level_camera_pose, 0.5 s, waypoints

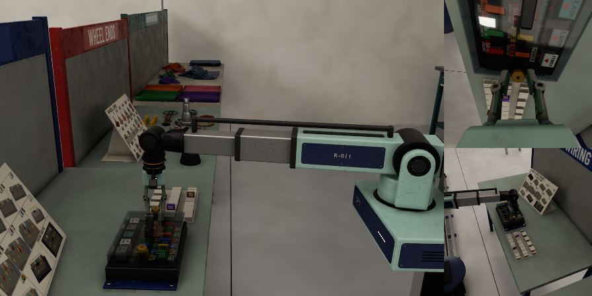R -200 623 1234, 0 100 0, -99 0 -15, 35. Base. Camera 1578, 1 32 95, 100 -2 0
R450656559500600500401500485035 B500500500

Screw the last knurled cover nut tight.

R450656559500600500455500411013
